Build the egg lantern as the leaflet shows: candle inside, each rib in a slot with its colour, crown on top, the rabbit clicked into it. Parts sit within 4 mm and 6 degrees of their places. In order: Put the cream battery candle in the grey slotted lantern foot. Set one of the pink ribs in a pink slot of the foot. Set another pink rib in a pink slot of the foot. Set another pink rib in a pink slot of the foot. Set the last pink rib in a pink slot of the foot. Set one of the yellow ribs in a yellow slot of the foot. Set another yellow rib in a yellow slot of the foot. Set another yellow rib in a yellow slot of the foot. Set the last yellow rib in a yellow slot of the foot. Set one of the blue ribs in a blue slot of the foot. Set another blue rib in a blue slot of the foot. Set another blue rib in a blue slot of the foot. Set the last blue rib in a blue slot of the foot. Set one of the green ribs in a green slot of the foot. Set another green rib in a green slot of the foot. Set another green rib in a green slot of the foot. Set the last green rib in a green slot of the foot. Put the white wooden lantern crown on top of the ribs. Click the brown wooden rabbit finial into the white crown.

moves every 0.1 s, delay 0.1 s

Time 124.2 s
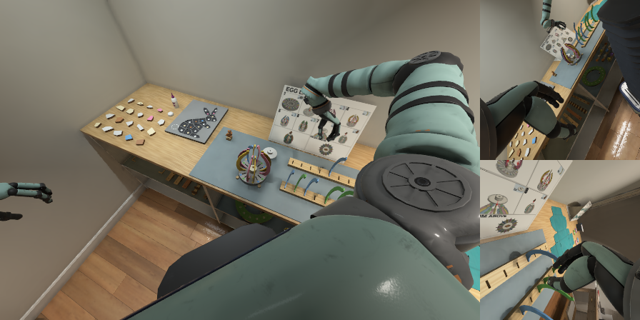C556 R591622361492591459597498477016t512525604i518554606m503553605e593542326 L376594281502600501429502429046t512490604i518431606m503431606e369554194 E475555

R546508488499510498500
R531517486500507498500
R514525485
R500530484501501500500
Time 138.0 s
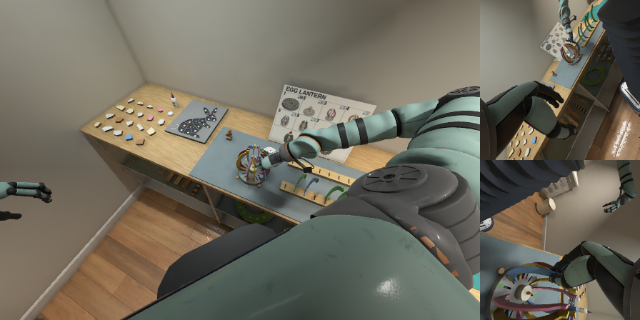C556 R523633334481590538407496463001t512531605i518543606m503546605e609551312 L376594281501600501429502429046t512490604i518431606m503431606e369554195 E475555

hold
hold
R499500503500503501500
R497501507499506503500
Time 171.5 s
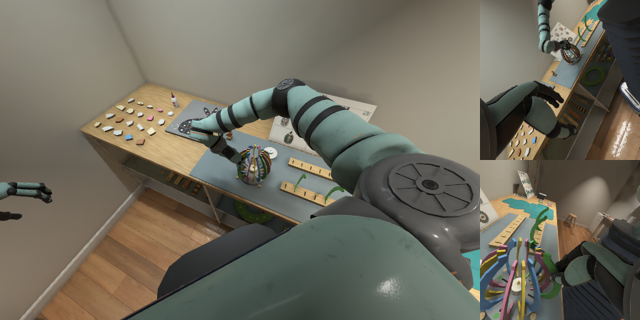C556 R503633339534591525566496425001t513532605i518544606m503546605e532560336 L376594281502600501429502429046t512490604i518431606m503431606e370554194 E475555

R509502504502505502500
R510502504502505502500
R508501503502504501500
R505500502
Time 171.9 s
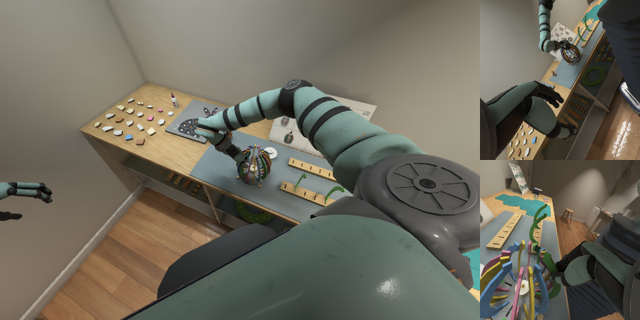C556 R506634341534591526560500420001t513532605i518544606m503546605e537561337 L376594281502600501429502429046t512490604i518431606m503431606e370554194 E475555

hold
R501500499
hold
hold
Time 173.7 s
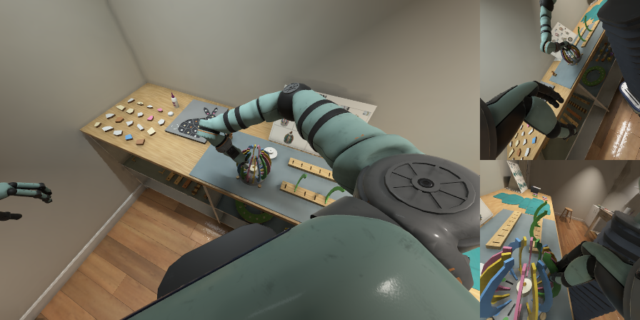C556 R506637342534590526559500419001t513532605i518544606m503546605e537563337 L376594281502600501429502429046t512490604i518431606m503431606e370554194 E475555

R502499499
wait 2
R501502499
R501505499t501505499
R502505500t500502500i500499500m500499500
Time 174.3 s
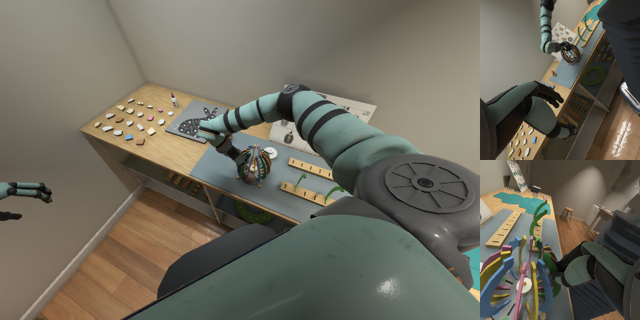C556 R506638342534591526559501419001t513532605i518544606m503546605e536563337 L376594281502600501429502429046t512490604i518431606m503431606e370554194 E475555

R502504500t500499500i500501500m500501500
R501502499t500499500m500502500
R501501499t500498500i500502501m500503500
R501499500t500498499i500503500m500503500
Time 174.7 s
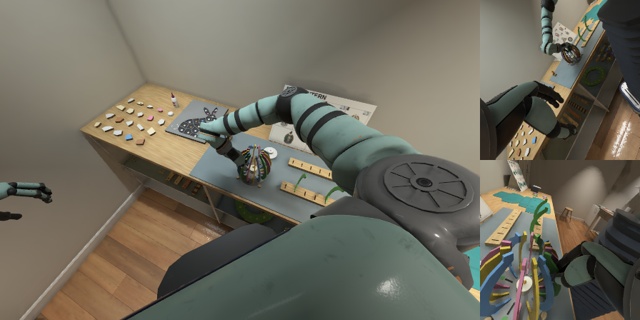C556 R506640342534590526559500419004t513530605i518545606m503547605e536565336 L376594281502600501429502429046t512490604i518431606m503431606e370554194 E475555

R501497500t500496499i499504500m500504500
R500494499t500499499i500508500m500501500
R498490497i500506499
R494479493
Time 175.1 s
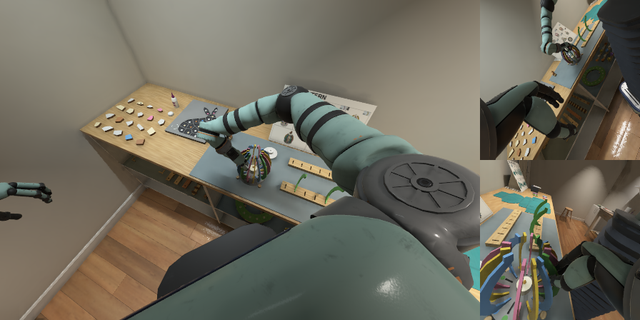C556 R505638342534590526559501419009t512528604i517548607m503551605e536564336 L376594281502600501429502429046t512490604i518431606m503431606e370554194 E475555

R492468490500500501500t500499500i501504499m500501500
R497463488498499502500t500497500i500504499m500504500
R509465487496497503500i500503500
R532477489493495507500
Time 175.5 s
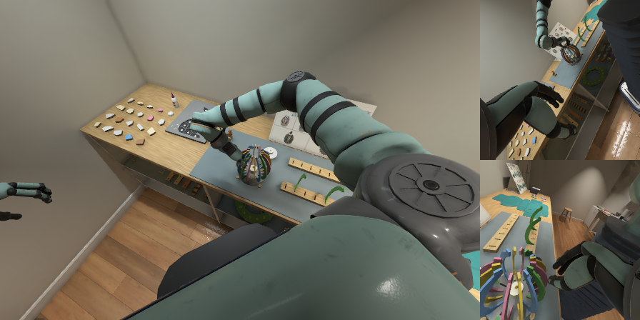C556 R503625337531592525561501420013t512526604i518553605m503552605e537556338 L376594281502600501429502429046t512490604i518431606m503431606e370554194 E475555

R554490491490492510500e564492503
R566497493489491511500
R570499493487491511500
R569500492486490510500
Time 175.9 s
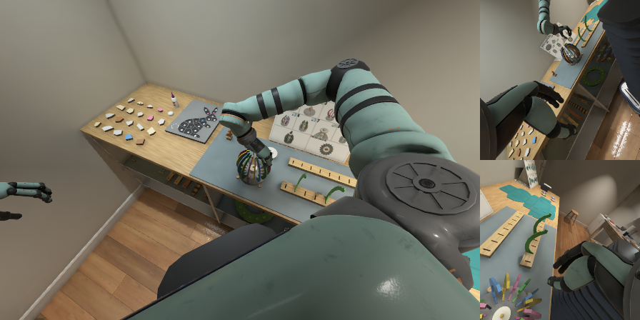C556 R526621333514598514570501428016t512525604i517554606m503554605e563550338 L376594281502600501429502429046t512490604i518431606m503431606e370554194 E475555

R568500492487490509500
R567500493486490509500
R567500493485490509500
R568500492486490508500
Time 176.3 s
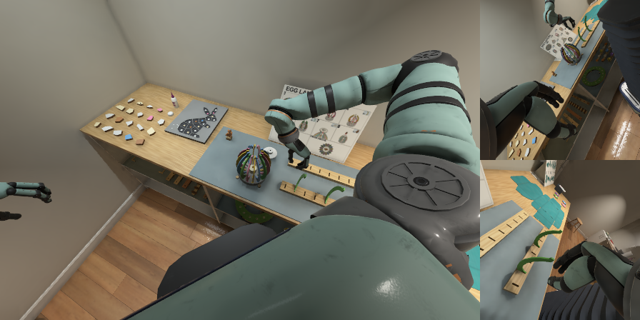C556 R554621330498600495580499440016t512525604i517554606m503554605e591542327 L376594281502600501429502429046t512490604i518431606m503431606e369554195 E475555

R568500492486490507500
R568501493485491507500
R566502493485491506500
R555508491487492505500
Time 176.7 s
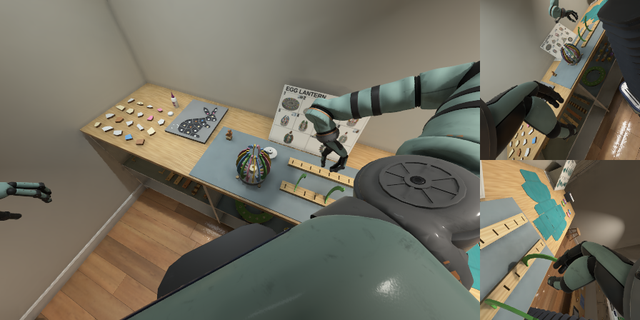C556 R583622326488595472588497453016t512525604i517554606m503554605e607534312 L376594281502600501429502429046t512490604i518431606m503431606e369554195 E475555

R540515488491494503500
R520525485495496501500
R504532483498498500500
R498530485
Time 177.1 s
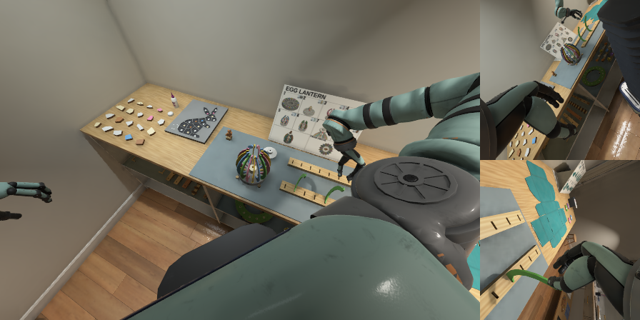C556 R596631320486590460592496460016t512525604i517554606m503554605e610535308 L376594281501600501429502429046t512490604i518431606m503431606e369554195 E475555

R497523488t500503500i500496500m501498500
R499514492t500505500i500494500m501495500
R500507496i500494500
R500503497t500504500i500493499m500495500
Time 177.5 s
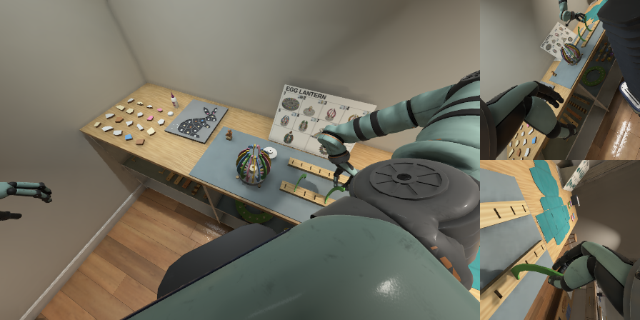C556 R596640316487590459592496460008t512529604i517549606m504550605e609542311 L376594281501600501429502429046t512490604i518431606m503431606e369554195 E475555

Rt500504500i500493500m500495500
R500499499t500504500m500495500
Rt500499500i500499500m500495500
Rt500502499i500497499m499500500
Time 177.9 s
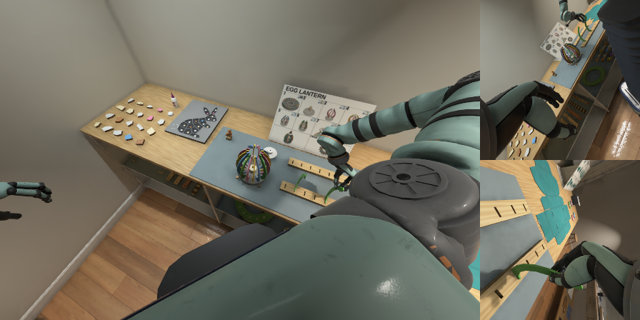C556 R595641316486591460592496460002t512531605i518545606m504546605e608542312 L376594281501600501429502429046t512490604i518431606m503431606e369554195 E475555

Rt501504499i500497499
Rt501505499i500496499
Rm500500499
hold
R499499499
hold
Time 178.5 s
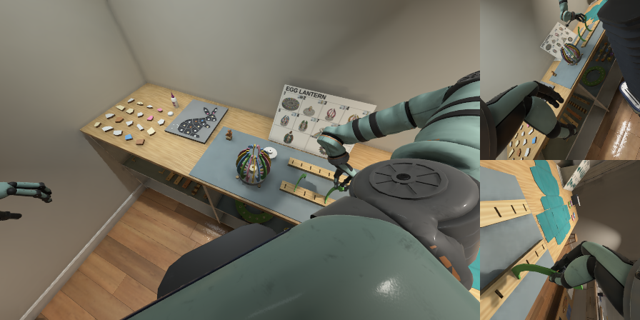C556 R595641316486591460592496460001t513531605i518544606m503546605e608542312 L376594281501600501429502429046t512490604i518431606m503431606e369554195 E475555

hold
hold
R501495499
R501488499
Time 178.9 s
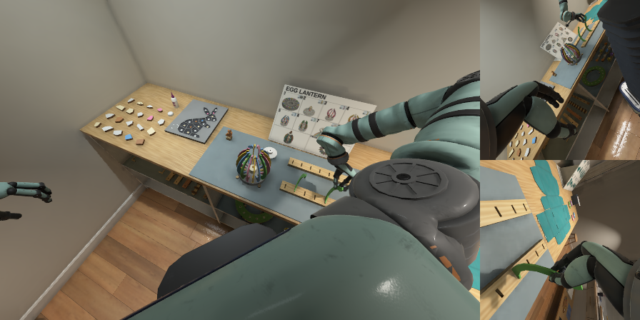C556 R595640316487591460592496460001t513531605i518544606m503546605e609542311 L376594281501600501429502429046t512490604i518431606m503431606e369554195 E475555

R500476499
R500464499
R500452499500501500500
R501443498500503500500
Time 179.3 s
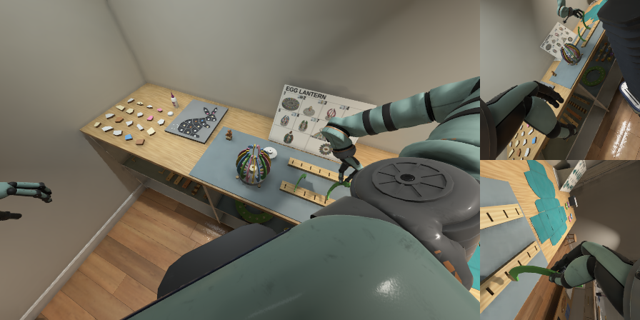C556 R595628316486591460592496460001t513531605i518544606m503546605e611536307 L376594281501600501429502429046t512490604i518431606m503431606e369554195 E475555

R501438498499504500500
R499438499499505500500
R494444504499506500500
R487454510499507500500
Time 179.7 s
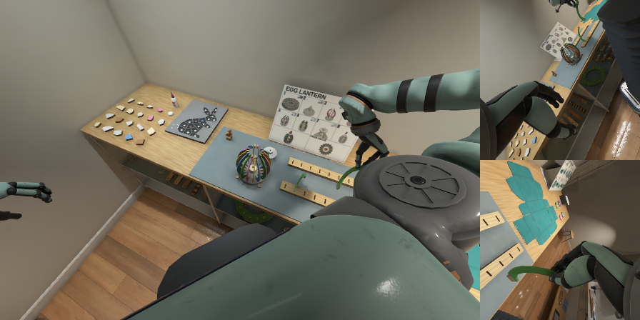C556 R594599317484591462588497453001t513531605i518543606m503546605e616524292 L376594281501600501429502429046t512490604i518431606m503431606e369554195 E475555

R473471521498507500500
R461486532498507500500
R454495538499507500500
R451498540500507501500e470511548
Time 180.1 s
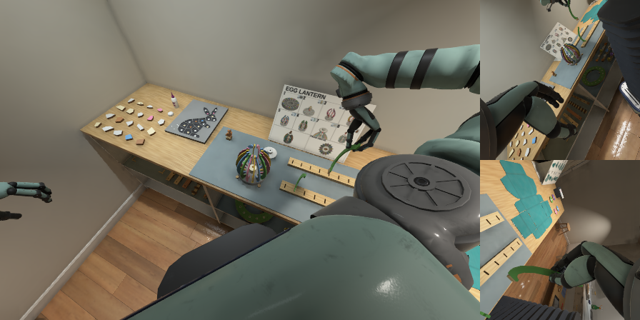C556 R581591327480591463584496445001t513531605i518543606m503546605e613526300 L376594281501600501429502429046t512490604i518431606m503431606e369554195 E475555

R450499539500507501500e466510545
R451498538500507500500e462510542
R451499537501507500500e456505539
R451498537501507501500e450498535
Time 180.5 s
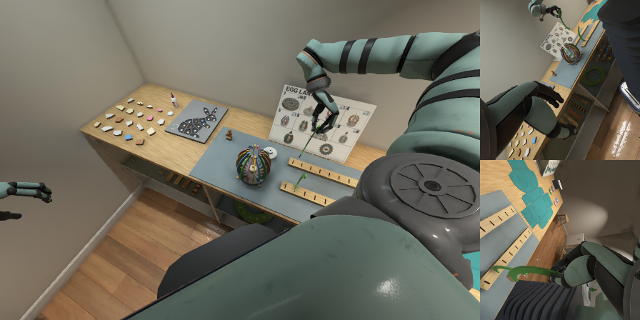C556 R560592345476590464577495437001t513531605i518543606m503546605e598531320 L376594281501600501429502429046t512490604i518431606m503431606e369554194 E475555

R451498538501507501500e446499531
R453501537501506500500e443504527
R460510531502505500500e449511521
R469522523502504500500
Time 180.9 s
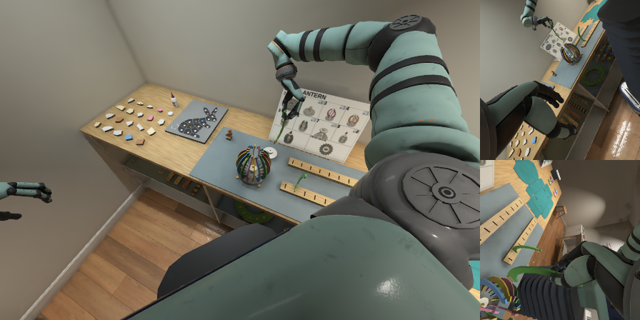C556 R538592361473590466571495430001t513531605i518543606m503546605e575531334 L376594281501600501429502429046t512490604i518431606m503431606e370554194 E475555

R482537511501503501500
R493550502
R499555498
R500555496
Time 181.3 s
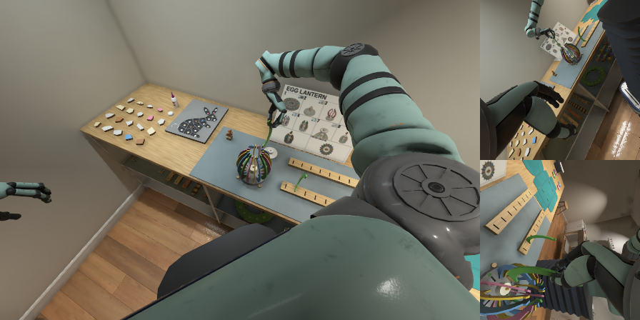C556 R531611366472590467569495428001t513531605i518543606m503546605e562543338 L376594281502600501429502429046t512490604i518431606m503431606e370554194 E475555

R499548497
R499538498
R499525498
R500513498
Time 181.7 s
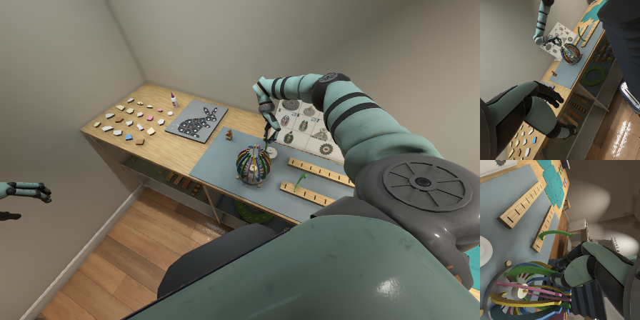C556 R530631365471590468569496427001t513531605i518543606m503546605e556559338 L376594281502600501429502429046t512490604i518431606m503431606e370554194 E475555

R501505498
hold
R502499499
hold
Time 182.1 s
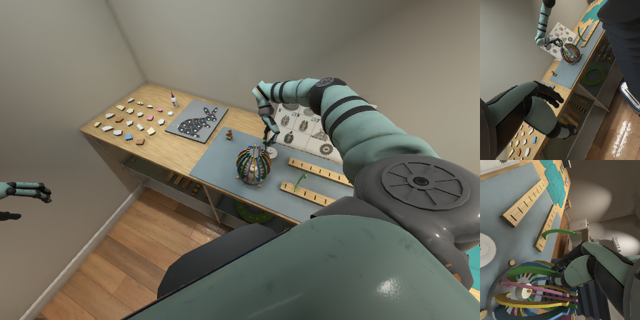C556 R530633365471590468569496427001t513531605i518543606m503546605e556560338 L376594281502600501429502429046t512490604i518431606m503431606e370554194 E475555

R501499499
R499500496499502499500
R497501493498504498500
R496501492498505498500
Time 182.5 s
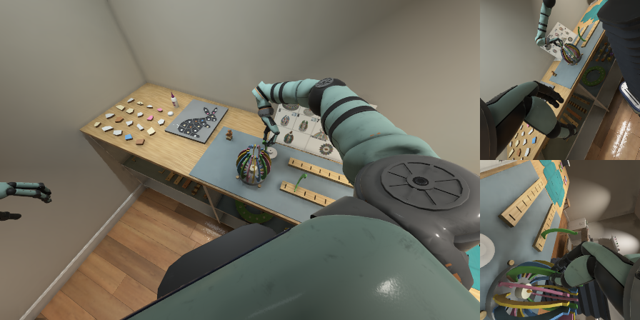C556 R529633364472590468567495426001t513531605i518543606m503546605e556560338 L376594281502600501429502429046t512490604i518431606m503431606e370554194 E475555

R497501492498505498500
R498501494498504498500
R499500496499503499500
R500500498
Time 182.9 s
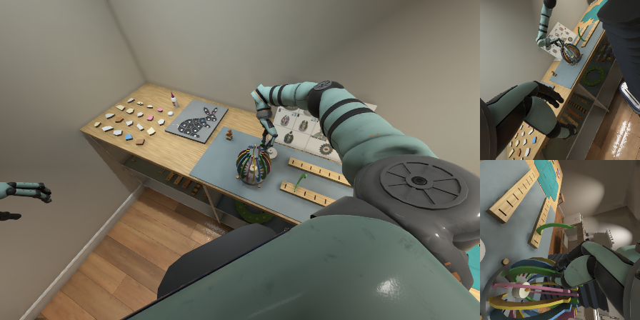C556 R528634361473590467562490422001t513531605i518543606m503546605e556562338 L376594281502600501429502429046t512490604i518431606m503431606e370554194 E475555

R501500499
R502500499
hold
R501499499
hold
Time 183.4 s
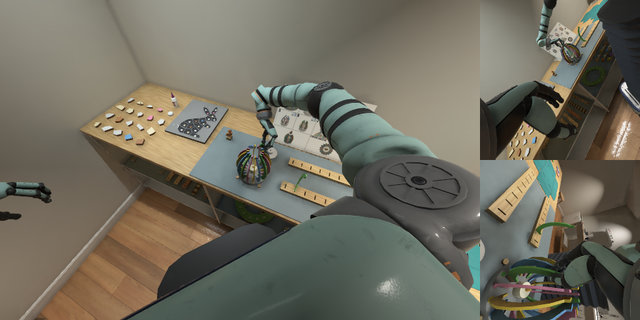C556 R528635361472590467561490421001t513531605i518543606m503546605e556563338 L376594281502600501429502429046t512490604i518431606m503431606e370554194 E475555

R501499499
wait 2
R500499498
R500500497
R501501497
